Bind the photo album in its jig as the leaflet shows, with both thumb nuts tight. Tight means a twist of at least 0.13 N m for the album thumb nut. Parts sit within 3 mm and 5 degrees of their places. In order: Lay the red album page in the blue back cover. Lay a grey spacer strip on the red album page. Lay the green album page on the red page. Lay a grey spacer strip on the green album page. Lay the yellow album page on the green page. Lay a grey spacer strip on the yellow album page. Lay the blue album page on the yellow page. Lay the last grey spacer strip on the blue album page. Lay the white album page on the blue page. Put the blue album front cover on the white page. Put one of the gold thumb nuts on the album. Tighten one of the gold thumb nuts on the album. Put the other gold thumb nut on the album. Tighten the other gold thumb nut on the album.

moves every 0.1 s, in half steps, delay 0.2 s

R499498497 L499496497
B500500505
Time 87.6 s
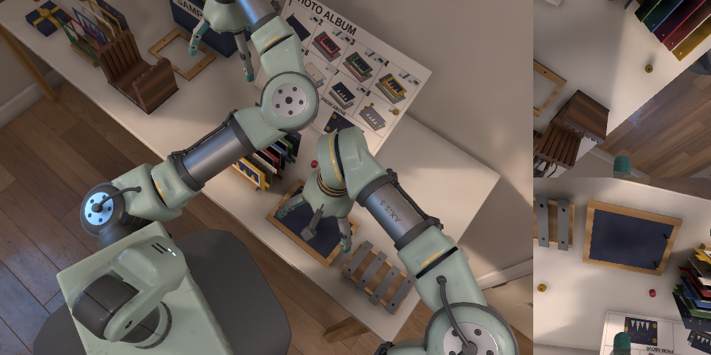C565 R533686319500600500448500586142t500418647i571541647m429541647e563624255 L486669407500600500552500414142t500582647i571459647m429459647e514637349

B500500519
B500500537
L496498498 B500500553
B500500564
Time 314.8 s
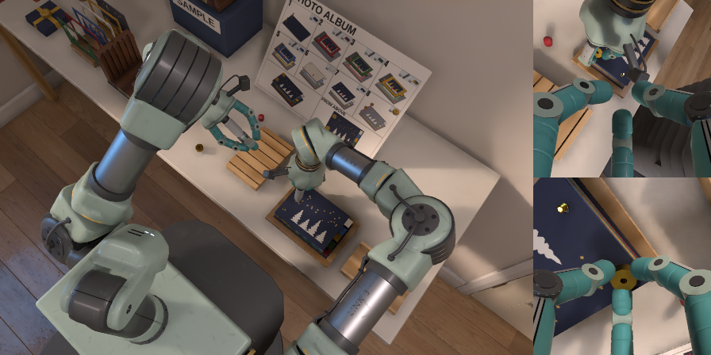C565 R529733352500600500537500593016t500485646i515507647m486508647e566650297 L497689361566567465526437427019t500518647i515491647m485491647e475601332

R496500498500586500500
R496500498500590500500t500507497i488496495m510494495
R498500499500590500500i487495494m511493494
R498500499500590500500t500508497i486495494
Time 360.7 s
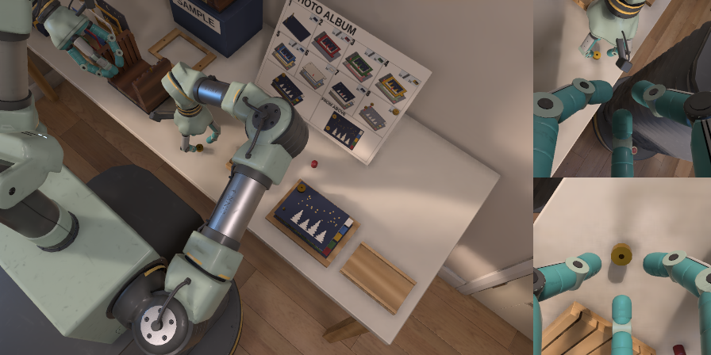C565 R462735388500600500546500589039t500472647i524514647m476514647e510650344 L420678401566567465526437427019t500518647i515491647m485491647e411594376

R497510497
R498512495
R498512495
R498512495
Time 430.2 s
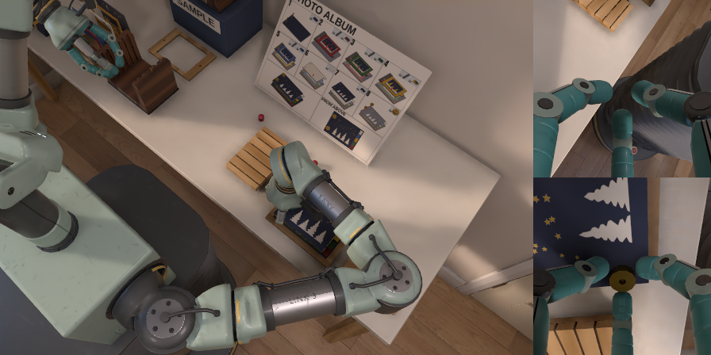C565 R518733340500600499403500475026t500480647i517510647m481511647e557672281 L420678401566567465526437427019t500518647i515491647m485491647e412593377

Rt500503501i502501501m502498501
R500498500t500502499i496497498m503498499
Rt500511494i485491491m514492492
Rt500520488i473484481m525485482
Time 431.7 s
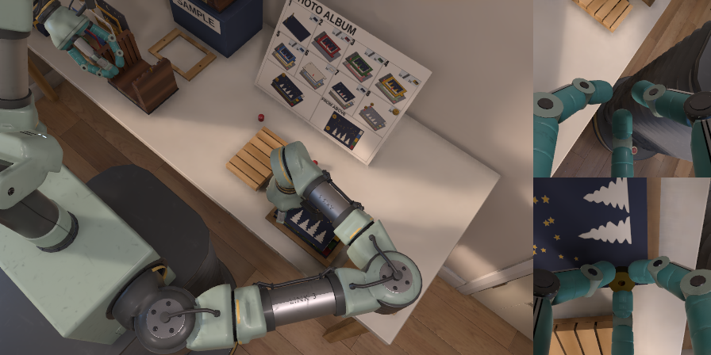C565 R518734340500600499403500475014t500485644i513507644m487508644e557672281 L420678401566567465526437427019t500518647i515491647m485491647e412593377

R498498499500512500500
R498498499500512500500
R498498499500512500500
R498498499500512500500
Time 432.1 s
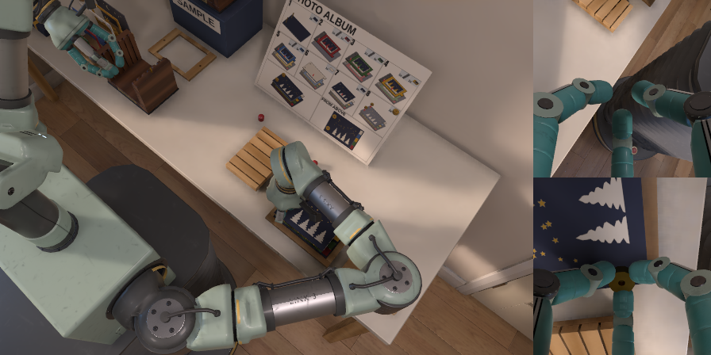C565 R518734340500600499402500482014t500485644i513508644m487509644e557672281 L420678401566567465526437427019t500518647i515491647m485491647e412593377

R498498499500514500500t500517491i478487485m520485486
R498498499500514500500t500512494i483490490m514488491
R498498499500514500500t500515492i480489487m517486488
R498498499500512500500t500517490i477488484m519484485
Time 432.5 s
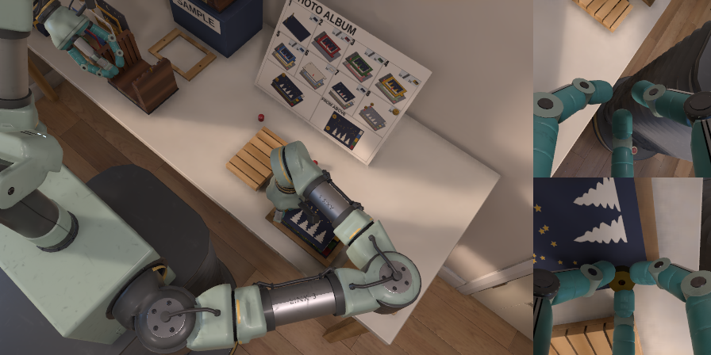C565 R518734340500600499401499489014t500485645i513508645m488509644e557673281 L420678401566567465526437427019t500518647i515491647m485491647e412593377

R499498497500512500500t500520489i474487482m521483483
R499498497500512500500
R499498497501512498500
R499498497500510500500m520482484
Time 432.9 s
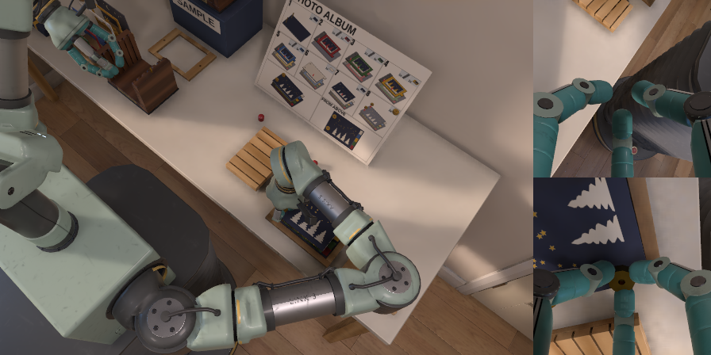C565 R518734340500600499400499495014t500485645i513508645m488509644e557674281 L420678401566567465526437427019t500518647i515491647m485491647e412593377

hold
hold
hold
R499498497500516500500
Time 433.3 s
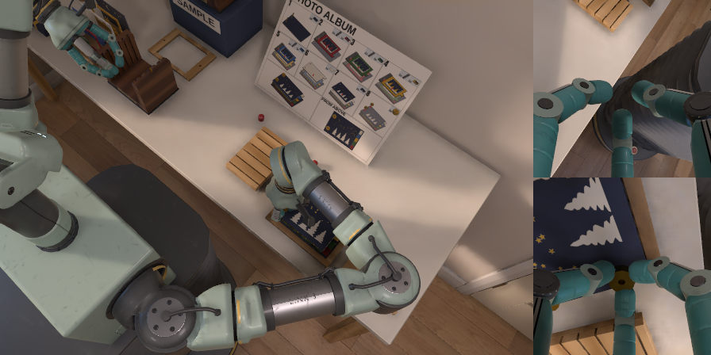C565 R518734340500600499400500499014t500485645i513507645m489510644e557674281 L420678401566567465526437427019t500518647i515491647m485491647e412593377

R499498497500530500500m519481484
R499498497501542498500
R499498497500546500500
R499498497500546500500i473489481m518479484
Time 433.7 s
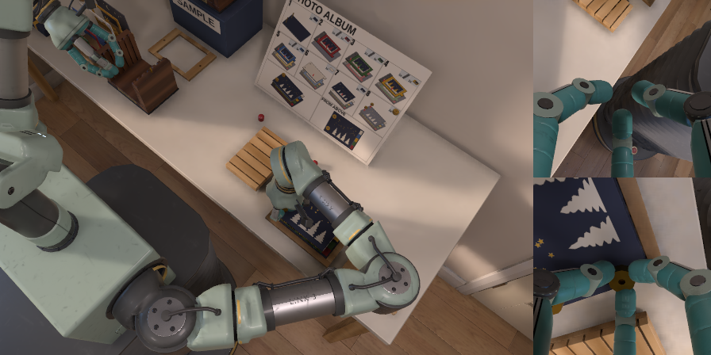C565 R518734340500600499401500511014t500485645i514506645m489510644e557675281 L420678401566567465526437427019t500518647i515491647m485491647e412593377

R499498497500546500500
R499498497500538500500t501520488m517478484
R499498497500528500500
R499498497500522500500t501520488i472491481m516477484
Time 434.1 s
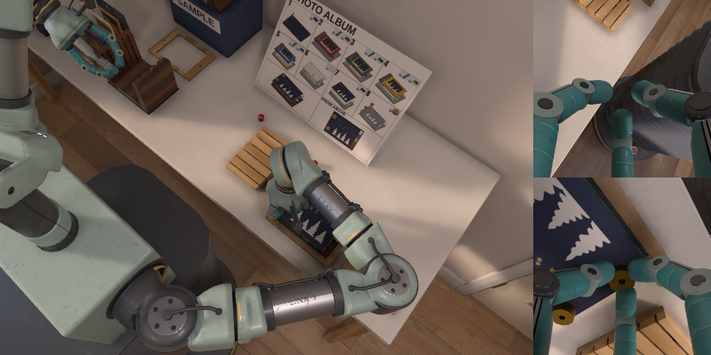C565 R518734340500600500406500535014t500484645i514506644m489510644e556677281 L420678401566567465526437427019t500518647i515491647m485491647e412593377

R499498497500494500500
hold
hold
hold
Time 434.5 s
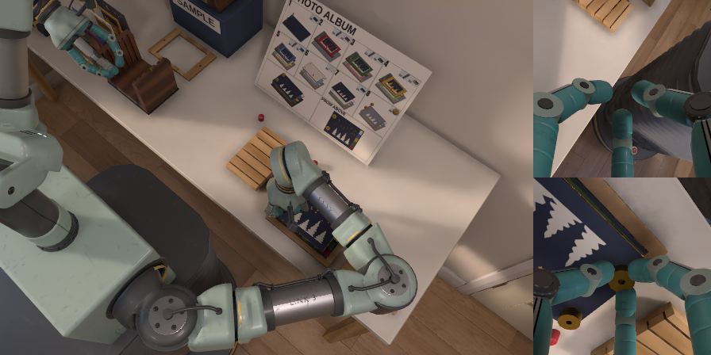C565 R518734340500600499407500538014t500484645i514506644m489510644e556677281 L420678401566567465526437427019t500518647i515491647m485491647e412593377

Rt501520488i472491482m516476484
R498498499500506500500
R498498499500520500500
R501498498500532500500
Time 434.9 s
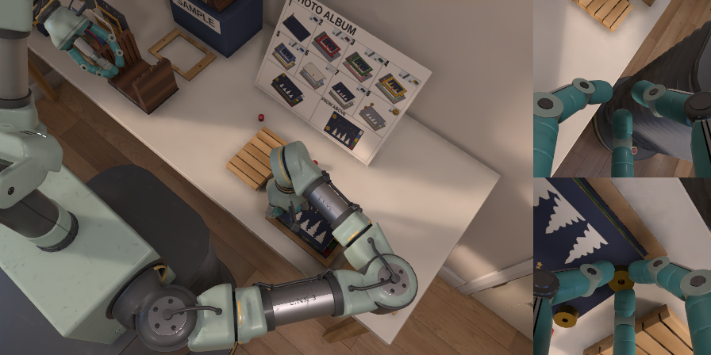C565 R518734340500600499407500536014t500484645i513507644m488509644e556677281 L420678401566567465526437427019t500518647i515491647m485491647e412593377

R501498498500540500500
R501498498500538500500
Rt501521488i473490482m515475484
R499498497500498500500
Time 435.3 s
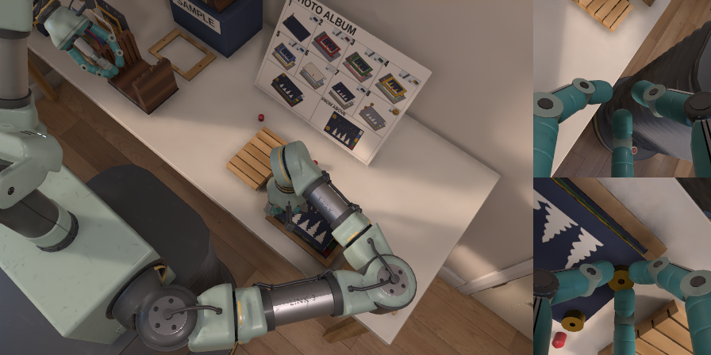C565 R518734340500600499414500552014t500484645i513507644m489509644e556678282 L420678401566567465526437427019t500518647i515491647m485491647e412593377

hold
Rt501521488
Rt501521488i474490483
Rt501521488
